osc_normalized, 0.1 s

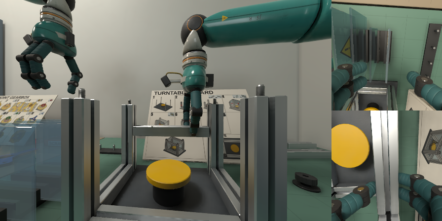R 474 -31 129, 1 3 -100, 100 1 2, 23, tips 0 -20 145, 12 20 146, -12 20 147. L 448 315 236, 0 0 -100, 100 1 0, 56, tips 0 37 145, 12 -35 146, -12 -36 147. Base. Head 6 0. Camera 190 9 172, 100 10 0, 10 -100 0

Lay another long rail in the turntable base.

[0.000, 0.000, -0.017, 0.000, 0.000, 0.000, 0.87, 0.000, 0.000, 0.000, 0.000, 0.000, 0.000, 0.000, 0.000, 0.000, 0.000, 0.000, 0.000, 0.000, 0.000, 0.000, 0.12, 0.000, 0.000, 0.000, 0.000, 0.000, 0.000, 0.000, 0.000, 0.000, 0.000, 0.000, 0.000, 0.000, 0.000]
